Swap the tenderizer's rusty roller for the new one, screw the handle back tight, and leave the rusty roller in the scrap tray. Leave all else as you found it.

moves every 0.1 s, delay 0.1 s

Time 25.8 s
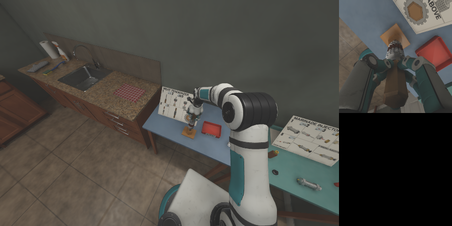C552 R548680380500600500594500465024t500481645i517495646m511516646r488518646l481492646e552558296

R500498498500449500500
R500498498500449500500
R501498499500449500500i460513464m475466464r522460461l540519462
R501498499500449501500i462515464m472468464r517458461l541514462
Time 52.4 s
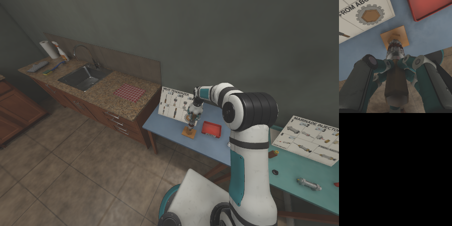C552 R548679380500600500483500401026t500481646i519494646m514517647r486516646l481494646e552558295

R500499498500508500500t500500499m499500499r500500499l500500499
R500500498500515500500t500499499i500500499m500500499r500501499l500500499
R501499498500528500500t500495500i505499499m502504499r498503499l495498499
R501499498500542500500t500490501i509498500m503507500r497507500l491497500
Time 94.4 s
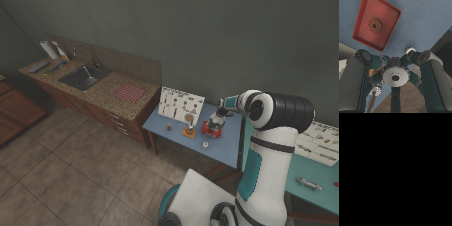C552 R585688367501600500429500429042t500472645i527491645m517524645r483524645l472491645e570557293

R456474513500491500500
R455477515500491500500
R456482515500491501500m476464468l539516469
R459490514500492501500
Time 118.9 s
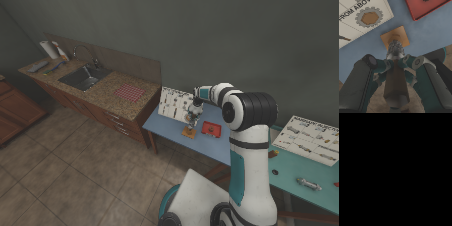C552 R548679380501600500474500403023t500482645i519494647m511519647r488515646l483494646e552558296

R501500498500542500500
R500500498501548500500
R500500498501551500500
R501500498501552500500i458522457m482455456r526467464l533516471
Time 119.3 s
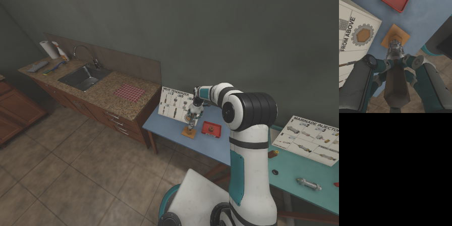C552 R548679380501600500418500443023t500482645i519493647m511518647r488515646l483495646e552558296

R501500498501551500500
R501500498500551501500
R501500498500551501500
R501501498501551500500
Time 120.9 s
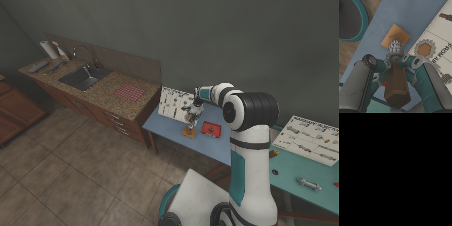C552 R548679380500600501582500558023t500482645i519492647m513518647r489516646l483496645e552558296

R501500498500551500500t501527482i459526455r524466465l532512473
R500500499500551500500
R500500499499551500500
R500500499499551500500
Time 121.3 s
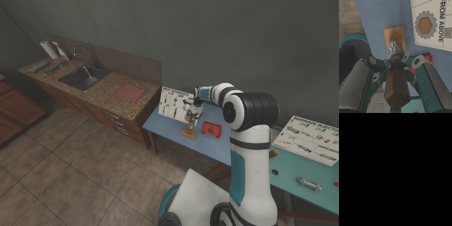C552 R548679380500600501600500493023t500482645i520493647m512518647r489516646l483495645e552558296

R500500499500552500500
R500500499500552500500
R500500499500551501500t501526483i459527455l532512474
R500501498500547501500
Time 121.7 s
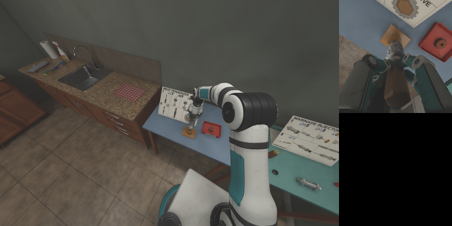C552 R548679381501600501566500425023t500482645i520493647m512518647r489516646l483495645e552558296

R501500498500530500500
hold
hold
R500500498500500501500t501526483r524467466l531512475
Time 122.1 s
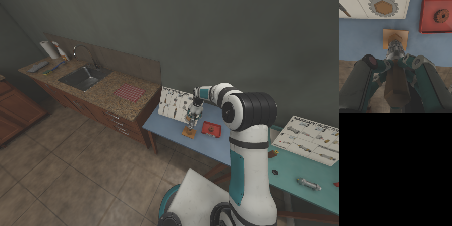C552 R548679381501600500526500403023t500482645i520493647m512518647r489516646l483495645e552558296

Rt501526483m481454454
Rt501526483
R500501499500499500500t501521488i462522464m481460464r520473477l525509482
R500500499500498500500t500507496i486508492m493485492r508490494l509503495
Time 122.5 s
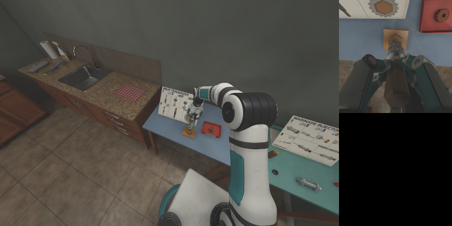C552 R548679381501600500525500403023t500482645i520493647m512518647r489516646l483495646e552558296

R501500498500496501500t500499500i500500501m500500501r500500501l500501500
R501500498500496501500i501500500m501500500r500501500l500501500
R501500498500495500500m501500500l500501500
R500500498500489500500t500500499i500501499m501499499r500500499l500500499
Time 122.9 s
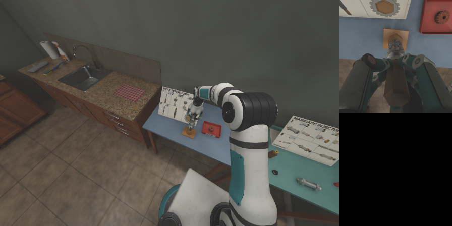C552 R548679381501600500529500404028t500479646i522491648m513520648r487517647l481494646e552558296

R501499498500480501500t500498499i502500499m502501499r499502499l497500499
R501498498500466501500t500492500i507499499m505504499r496506500l492497500
R501498498500454500500t500489501i509498499m506505499r495509500l489496500
R500498498501449500500t500492501i506499500m504504499r495508500
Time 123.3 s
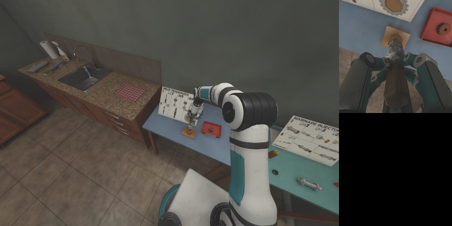C552 R548679380500600500565500424036t500475645i525491647m516522647r485520646l477493646e552558296

R500498498501448500500t500497501i502500500m501501500r498503500l496499501
R500498498500448500500
R501498498500448500500t500501500
R501498499500448500500l501500500
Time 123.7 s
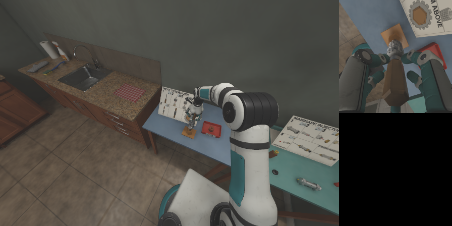C552 R548679380500600500598500482046t500469647i529490647m518525647r482525646l471491647e552558296

R500498499500448500500
R500499498500448500500
R500499498500448500500
R501499499500448500500
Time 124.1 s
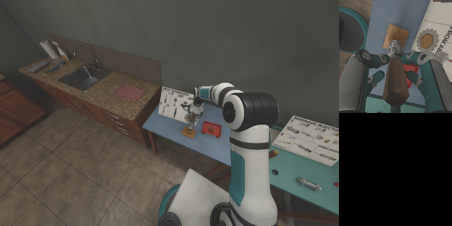C552 R548678380500600500581500558045t500470646i529491647m518524647r482525646l471491647e552558295

R501499499500448500500
R500499498500448500500
R500499498500448500500
R500499498500448500500
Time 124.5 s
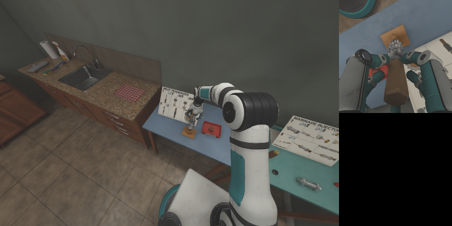C552 R548678380500600500515500599045t500470646i529491647m518524647r482525646l471491647e552558296

R500499498500448500500
R500498498500448500500
R500498499500448500500
R500499499500448500500
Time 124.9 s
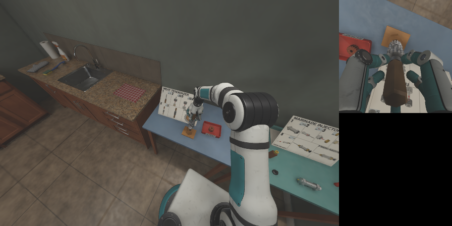C552 R548678380500600500440500580045t500470646i529491647m518524647r482525646l471491647e552558296

R500499498500448500500
R501499498500448500500
R501499498500448500500
R501499498500448500500
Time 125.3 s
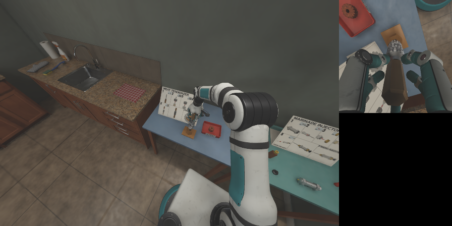C552 R548678380500600499401500513045t500470646i529491647m518524647r482525646l471491647e552558296

R500499499501448500500
R500499499501449500500
R500499498500449500500
R500498498500449500500
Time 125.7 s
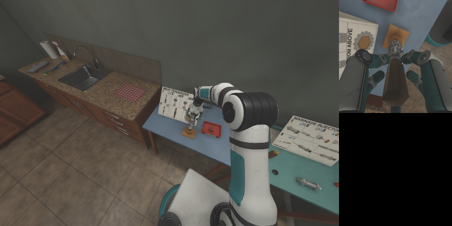C552 R548679380500600500421500439045t500470646i529491647m518524647r482525646l471491647e552558296

R500498498500463500500
R501499498500485500500
hold
hold
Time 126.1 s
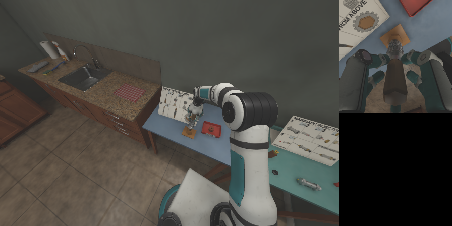C552 R548679380501600500462500407045t500470646i529491647m518524647r482525646l471491647e552558296

R500498499500501500500m499499500l501500500
R500498499500503500500t500504500i496501500m497496500r502497500l504501500
R500499498501504500500t500507500i493502500m495494500r504494500l508502500
R501499498501505500500t500510500i490503500m494492500r506492500l510503500
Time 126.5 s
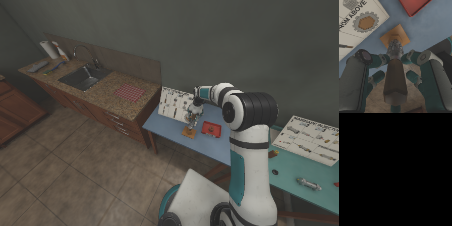C552 R548678380501600499460500408043t500471646i528491647m517523647r483524646l472491647e552558296

R501499498500510500500t500510500i490503500m497495500r506491500l506502500
R500499499500519500500t500505500i495502500m497495500r503496500l506502500
R500499499500533500500t500501499i498501499m498497498r501498499l503501498
R500499498500546500500t500513492i482506488m486483487r512483488l520507488
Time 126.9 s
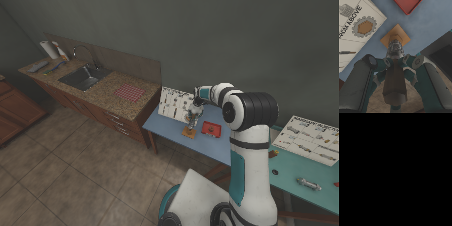C552 R548678380501600500445500416029t500479647i520493648m514518648r487519648l479493648e552558296

R501499498500551500500t500524484i468511475m477471474r520471475l533511475
R500499498500552500500t500532476i459514462m472465461r526464462l542514462
R500498498500552500500m472465461
R501497498500552500500i461514464r527466463
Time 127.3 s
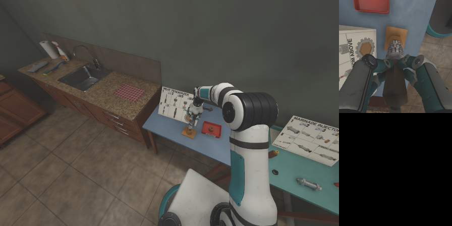C552 R548679380500600499403500475025t500481645i518493645m513516646r487517646l481494646e552558296

R501497499500552500500l541513463
R501497499500552500500t500529479m471466462
R500497498500552500500
R500497498500552500500
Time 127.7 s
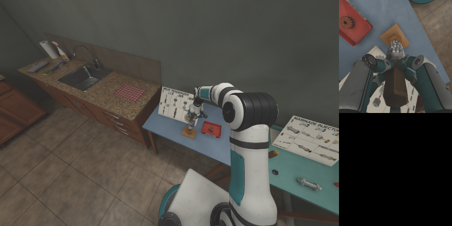C552 R548679380500600499414500552024t500482645i518494645m514515646r487517646l482494646e552558296

R500497498500552499500
R501497499500552499500
R501497499500552500500m470467461l541512463
R501497498500553500500
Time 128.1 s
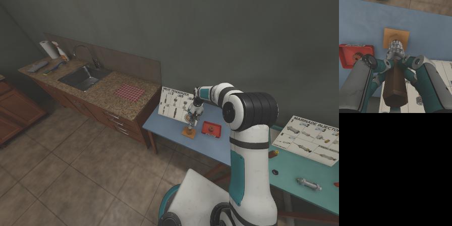C552 R548679380500600500477500597024t500482645i518494645m514515646r487517646l482494646e552558296

R500497498500553500500
R500497499500552500500m469467461r528466462
R500497499500552500500
R500497498500552500500
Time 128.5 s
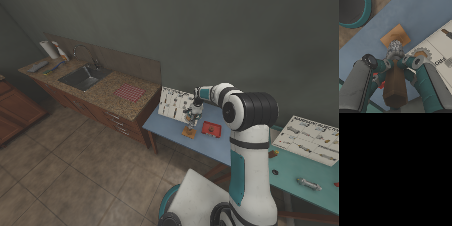C552 R548679380500600500562500579024t500482645i518494645m514515646r487517646l482494646e552558296

R501497498500552500500
R501497498500552500500
R500497498500552500500i461514465m468468461r529467462
R500497498500552500500
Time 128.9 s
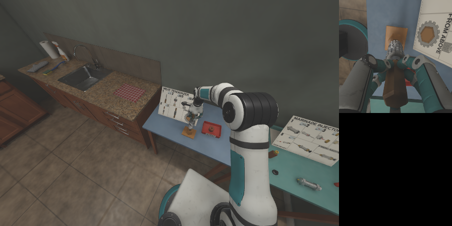C552 R548679380500600500599500511024t500482645i518494645m514515646r487517646l482494646e552558295

R501497498500552500500
R501497498500552500500
R500497498501552500500
R500497498501552500500
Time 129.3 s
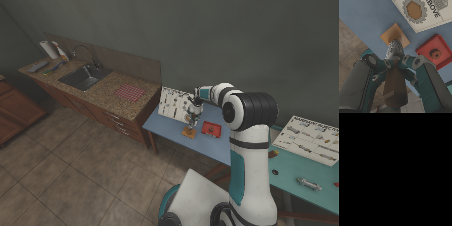C552 R548679380500600500584500445024t500482645i518494645m514515646r487517646l482494646e552558295

R500497498500551500500m467468460r530467460l541512463
R500497498500536500500
R500497498500515500500
hold
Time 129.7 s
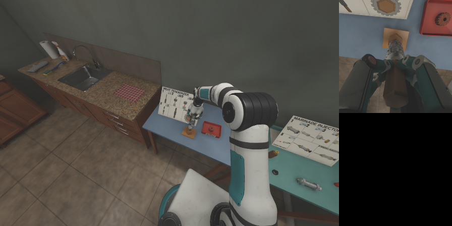C552 R548679380500600500529500404024t500482645i518494645m513516646r487517646l482494646e552558295

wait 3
R501496498t500528480m466469460r531467459l541511463
hold
hold
R500496498501499500500t500525483i464513470m469469463r528468464l538511468
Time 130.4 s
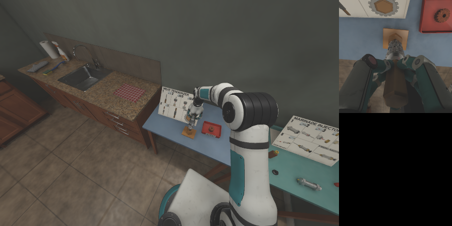C552 R548679380500600500527500404024t500482645i518494645m513516646r487517646l482494646e552558295

R500496498501498500500t500512493i482507489m485484488r515484488l520506488
R500496498500497500500t500499500i499500500m500500501r501500500l501500500
R501496499500495500500i501500500m500501500r500501500l499500500
R501496499500489500500
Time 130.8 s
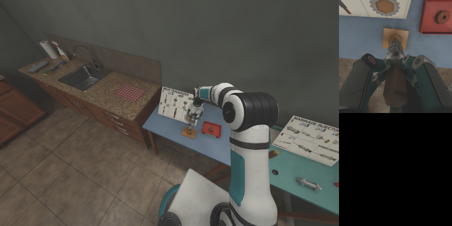C552 R548679380501600500530500405027t500480645i519494646m514517647r485518647l480493647e552558295

R500497498500481500500t500500499i500500499m500500499r501500499l500500499
R500499498500467500500t500499500i501500499m500500499r500501499l499500499
R500499498500454500500t500494500i505498499m503504499r498504499l494499499
R500499498500449500500t500490501i508497500m504507499r497506499l491498500
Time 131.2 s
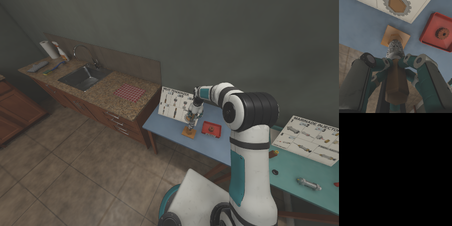C552 R548678380501600500572500430032t500478645i522493645m515519646r484520646l478492646e552558295

R500499498500448500500t500490501i508497501r498506500l491498500
R500499498500448500500t500495501i505498501m501504500r499503501l495499501
R501499498500448500500t500499501m500501501l499500501
R501499498500448500500
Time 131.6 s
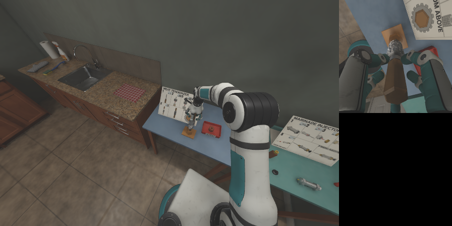C552 R548678380500600501600500503046t500469646i529490646m518525646r482525647l470491647e552558295

R500499499500448500500t500501500l501500500
R500499499500448500500
R500499498500448500500
R500498498499448500500
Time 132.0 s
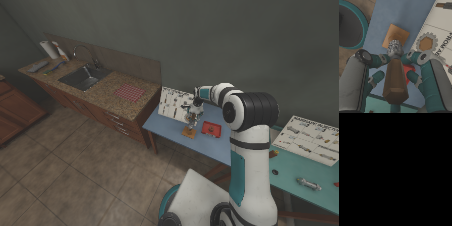C552 R548678380500600501568500573045t500470646i529490646m518524647r482525647l471491647e552558295

R500498498500448500500
R500499498500448500500
R501499498500448500500
R501499498500448500500
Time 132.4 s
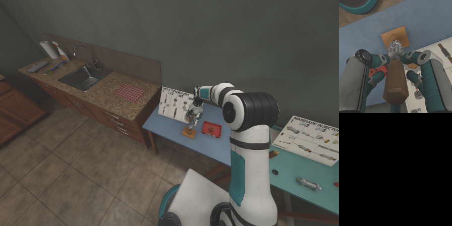C552 R547678380500600500505500600045t500470646i529490646m518524647r482525647l471491647e552558295

R501499498500449500500
R500499499500449500500
R500499499500448500500
R500499498500448500500
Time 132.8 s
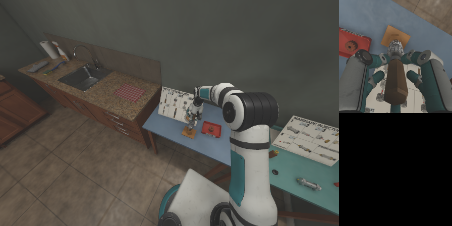C552 R547678380500600500433500574045t500470646i529490646m518524647r482525647l471491647e552558296

R500498498500448500500
R500498498500448500500
R500499498500448500500
R500499498500448500500
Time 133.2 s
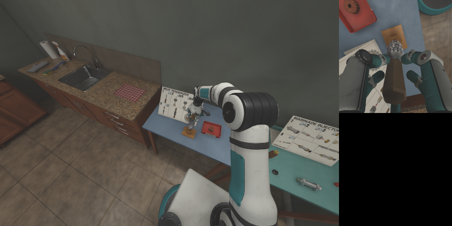C552 R547678380500600499400500504045t500470646i529490646m518524647r482525647l471491647e552558296

R500499499500448500500
R501499499501448500500
R501499498501448500500
R501498498500449500500
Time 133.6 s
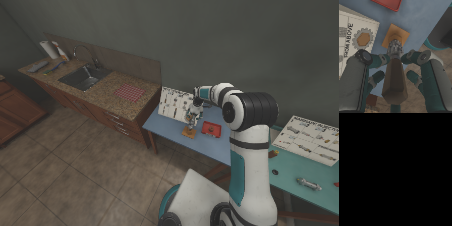C552 R547678380500600500427500431045t500470646i529490646m518524647r482525647l471491647e552558295

R500498499500464500500
R500499499500485500500
hold
R501499498
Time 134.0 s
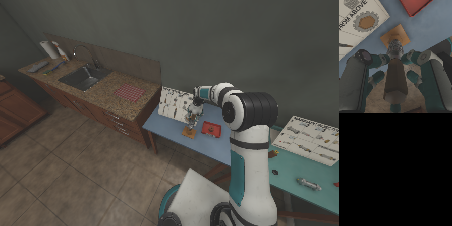C552 R547678380501600500462500407045t500470646i529490646m518524647r482525647l471491647e552558296

hold
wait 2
R500500498
hold
hold
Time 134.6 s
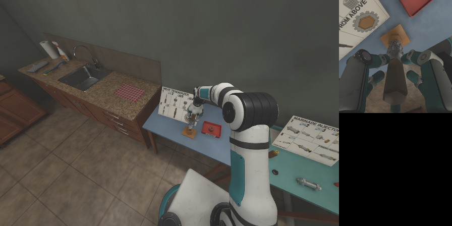C552 R548679380501600500462500408045t500470646i529490646m518524647r482525647l471491647e552558296

R501499499500501500500m499499500r501499500l501500500
R501499499500503500500t500504500i497501501m497496500r503496500l504501500
R501499499500503500500t500507500i494502501m495494500r505494500l507502500
R500499499500504500500t500510500i491503500m494492500r506492500l510503500
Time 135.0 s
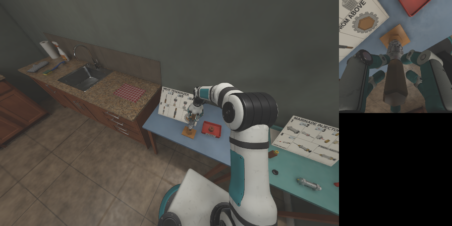C552 R548679380501600500459500409040t500472646i528491647m517522647r483523647l473491647e552558296

R500499498500511500500i489504500m496495500r503495500l507503500
R500499498501520500500t500505500i494502500m496495500r503495500l505502500
R501499498501533500500t500501500m498498499r501497499l502501499
R501499498500545500500t500513492i483506489m487484488r512482488l520506488
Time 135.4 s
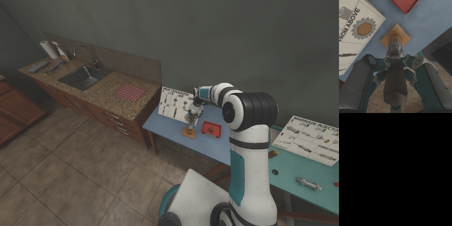C552 R548679380501600500433500426028t500478647i520493648m513517648r487519648l478493648e552558296

R500500498500551500500t500525484i468511475m479472474r521470474l535511474
R500499499500552500500t500530479i463513467m475468467r524465466l540513466
R500498498500552500500t500531478i462513465m474466464r524463463l542515463
R500497498500552500500t500531477i461513464m474466463r522462462l542515461
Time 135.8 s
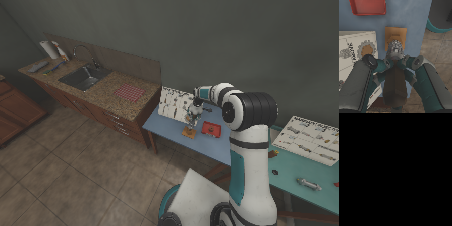C552 R548679380500600499401500485023t500481646i517494645m512515646r491518646l480493646e552558296

R500497498500552500500
R501497499500552500500
R501497499500552500500
R501497499500553500500r520461462
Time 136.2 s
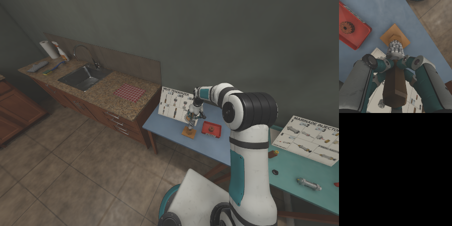C552 R548679380500600499420500560023t500481645i517494645m512515646r491518646l480493646e552558296

R501497499500553500500
R501497499500552500500
R501497498500552500500
R501497498500552500500i462514465r519460462l542516461
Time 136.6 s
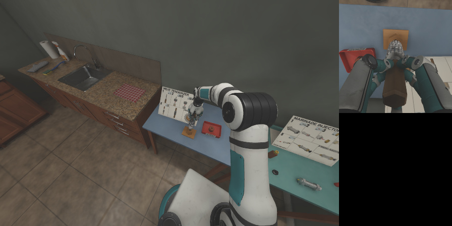C552 R548679380500600500497500600023t500481645i517494645m512515646r491518646l480493646e552558296

R501497498500552500500
R500497498500552500500
R500497498500552500500
R500497498500552500500
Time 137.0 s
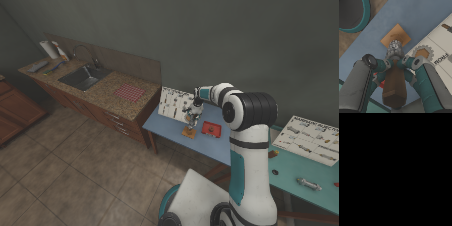C552 R548679380500600500569500572023t500481645i517494645m511515646r491518646l480493646e552558296

R500497498501552500500r519459461
R500497498501552500500
R500497498500552500500
R501497498500552500500
